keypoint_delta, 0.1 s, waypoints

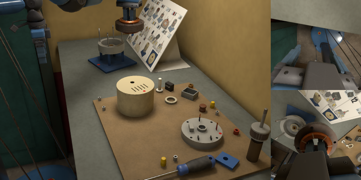R -27 347 1123, 0 100 -1, 93 0 -36, 16. L -392 462 1061, 0 100 0, 27 0 -96, 94. Base. Camera 1406, 0 51 86, 100 1 0

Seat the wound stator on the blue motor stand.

R430492554474500505524500499 L499500500500500499500500499 B500499500
